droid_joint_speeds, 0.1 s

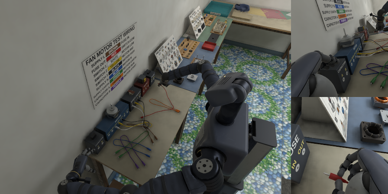R joints 82 70 -117 74 -123 54 -32, 522 -631 46, 46 3 -89, -34 -92 -21, 0, tips 18 35 106, 19 55 108, 7 45 63, -10 43 56, -22 42 52. L joints 64 31 -56 28 132 -85 -76, 637 244 153, -16 -58 -80, -44 76 -47, 96, tips 15 12 123, 21 -106 124, 4 -106 125, -13 -107 122, -28 -104 102. Torso joints 734. Camera 187 613 1166, 25 -66 -70, -93 -37 1

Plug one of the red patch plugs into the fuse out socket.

[-0.19, -0.19, 0.06, -0.89, 0.65, -0.72, -1.28, 1.00, 0.000, 0.000, 0.000, 0.000, 0.000, 0.000, 0.000, 0.000, 0.000, 0.000, 0.000, 0.000, 0.000, 0.000, 0.000, -0.01, 0.02, 0.00, 0.05, 0.00, 0.02, 0.02, 0.00, 0.000, 0.000, 0.000, 0.000, 0.000, 0.000, 0.000, 0.000, 0.000, 0.000, 0.000, 0.000, 0.000, 0.000, 0.000, -0.001]
